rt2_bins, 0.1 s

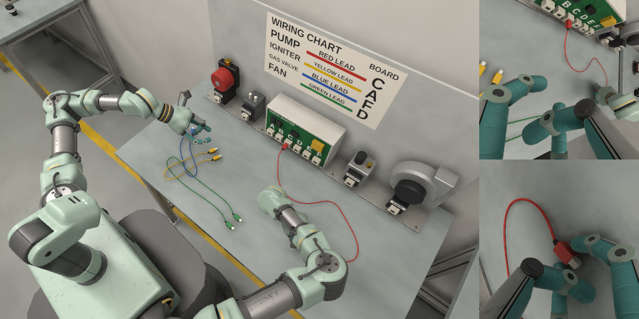R 522 -263 881, 19 -66 -73, -19 70 -68, 35, tips 0 28 102, 20 12 146, -21 12 146. L 507 212 1080, 55 -53 -64, 50 -41 77, 36, tips 0 -29 102, 21 -12 147, -21 -12 147. Base. Camera 163 -315 1896, 35 39 -85, 71 -71 -3

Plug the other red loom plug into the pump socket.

0 128 128 128 128 128 128 199 128 128 128 121 121 128 135 123 128 128 128 128 128 128 128 191 128 128 128 128 128 128 128 128 128 128 128 128
